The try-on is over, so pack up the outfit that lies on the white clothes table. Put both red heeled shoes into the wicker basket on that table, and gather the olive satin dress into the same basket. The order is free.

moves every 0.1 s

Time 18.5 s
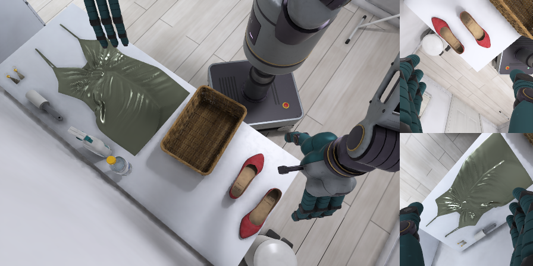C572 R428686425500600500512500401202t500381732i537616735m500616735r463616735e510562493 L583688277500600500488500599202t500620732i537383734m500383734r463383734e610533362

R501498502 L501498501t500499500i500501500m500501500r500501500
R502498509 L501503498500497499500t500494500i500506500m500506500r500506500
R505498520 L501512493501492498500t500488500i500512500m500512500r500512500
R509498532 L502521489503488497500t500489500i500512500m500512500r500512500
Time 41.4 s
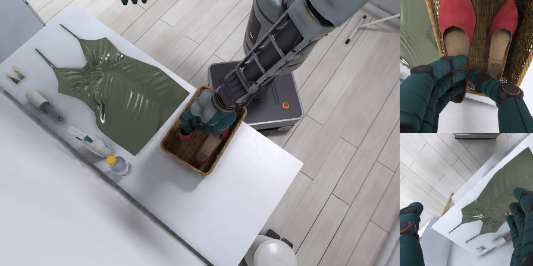C572 R442685474500600500512500401202t500381732i537616735m500616735r463616735e526545525 L505736333466594500578528444001t500516731i537489734m500487734r463485734e578551342

L494535499500498500500
L497538499500498500500
L500537501
L501532502
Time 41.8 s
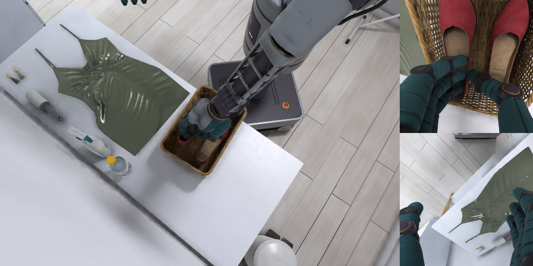C572 R442685474500600500512500401202t500381732i537616735m500616735r463616735e526545525 L503753333467594499580528446001t500516731i537489734m500487734r463485734e565564335

L503524502
L503518502
L502516501
L501514501t500486494i500508497m500508497r500508497
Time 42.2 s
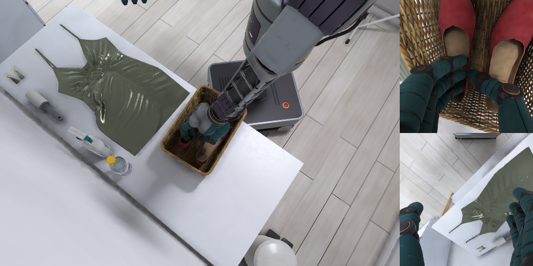C572 R442685474500600500512500401202t500381732i537616735m500616735r463616735e526545525 L504763333466594499580528446001t500516731i537489734m500487734r463485734e558572332

L501507501t500498499i500501499m500501499r500501499
Lt500501500i500499500m500499500r500499500
Lt500501500i500499500m500499500r500498500
Lt500502500i500499500m500498500r500498500
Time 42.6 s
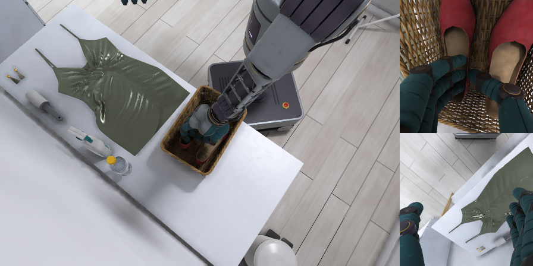C572 R442685474500600500512500401202t500381732i537616735m500616735r463616735e526545525 L504766333466594499580528446005t500518731i537487735m500485735r463483734e557574331

Lt500502500i500498500m500498500r500497500
Lt500507500i500490500m500493500r500494501
Lt500507500r500496501
Lt500505500
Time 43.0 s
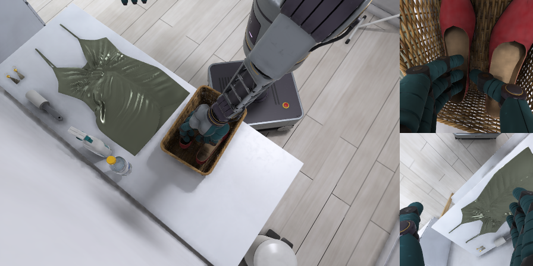C572 R442685474500600500512500401202t500381732i537616735m500616735r463616735e526545525 L504766333466594499580528446015t500523731i537480735m500480734r463478734e557574331

Lr500499500
Lm500499500
hold
hold
L501482501
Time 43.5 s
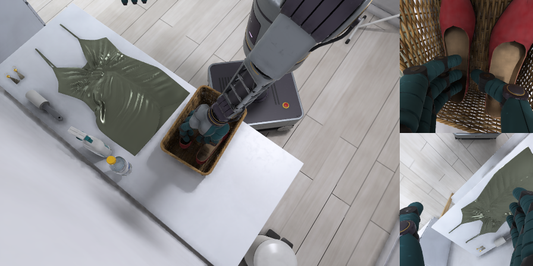C572 R442685474500600500512500401202t500381732i537616735m500616735r463616735e526545525 L504765333467594499580528446019t500525731i537477735m500478735r463478735e557574331

L501465501
L501450502
L500445503
L496444504
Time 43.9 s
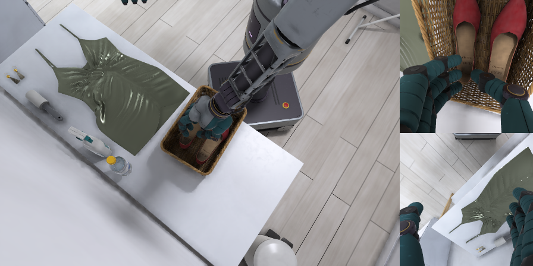C572 R442685474500600500512500401202t500381732i537616735m500616735r463616735e526545525 L504745333466594498580528446019t500525731i537477735m500478735r463478735e567559339

L491449507t500503501i500497500m500497500r500497500
L482464514t500509501i500491500m500491500r500491500
L473480521t500514500i500486500m500486500r500486500
L468490524t500517500i500483500m500483500r500483500
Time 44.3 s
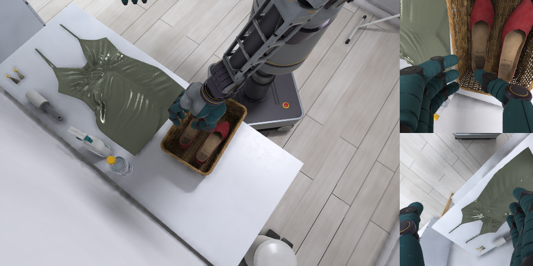C572 R442685474500600500512500401202t500381732i537616735m500616735r463616735e526545525 L495732340466594499580528447039t500535732i537467735m500467735r463467735e572548349

L465493526t500516500i500485500m500485500r500485500
L463495527t500511500
L460496530
L457496532
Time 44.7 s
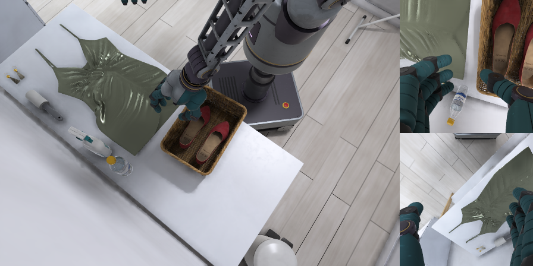C572 R442685474500600500512500401202t500381732i537616735m500616735r463616735e526545525 L479731352467594499580528447064t500547732i537455735m500455735r463455735e559548359

L455496534
L455497535
L455499535
L455501535
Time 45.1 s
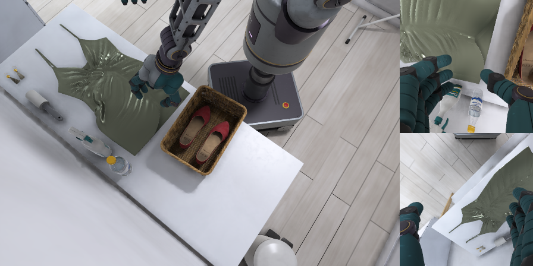C572 R442685474500600500512500401202t500381732i537616735m500616735r463616735e526545525 L459731367467595499580527447065t500548732i537455735m500455735r463455735e544550373

L454503535499501500500
L453506534499502497500
L454511533500502495500e458525534
L455516531500502494500
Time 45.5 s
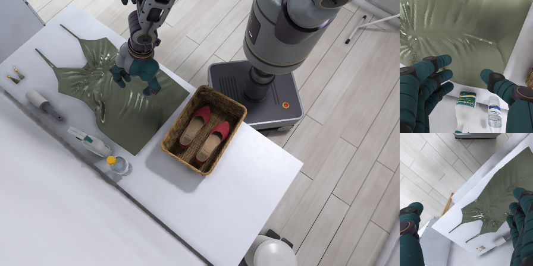C572 R442685474500600500512500401202t500381732i537616735m500616735r463616735e527545525 L440735381474597500581521445065t500548732i537455735m500455735r463455735e528557388

L457518530500503494500
L457519529499503495500
L457520529499503495500
L458522530500503495500
